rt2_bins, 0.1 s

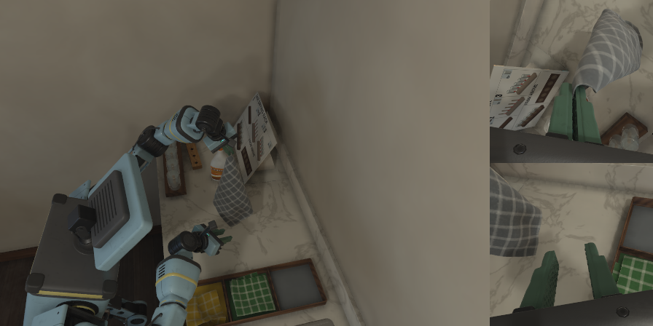R 539 35 274, 66 48 -58, 59 -81 0, 30. L 585 290 444, 35 17 -92, -86 -33 -39, 2. Base. Camera 512 -706 1396, 9 70 -71, 99 -12 1

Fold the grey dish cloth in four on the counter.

0 128 128 128 128 128 128 186 128 128 128 128 128 128 254 128 128 128
